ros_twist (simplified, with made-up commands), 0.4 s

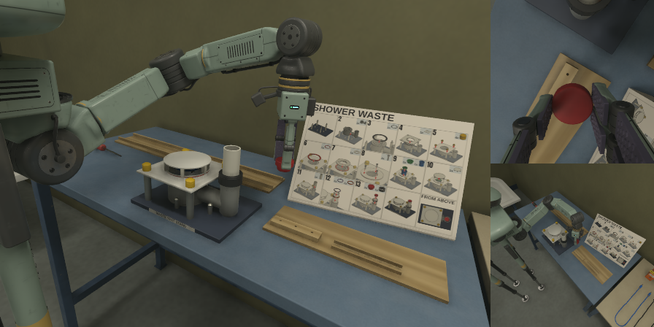R 545 -375 1031, 1 -1 -100, 87 50 1, 39. Base. Camera -26 -599 1252, 81 46 -37, 52 -85 7

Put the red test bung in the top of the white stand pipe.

twist: {linear: {x: -0.081, y: 0.208, z: 0.123}, angular: {x: 0.00, y: 0.00, z: 0.00}}
gripper: {position: 0.030}
cmd_vel: {linear: {x: 0.000, y: 0.000}, angular: {z: 0.000}}
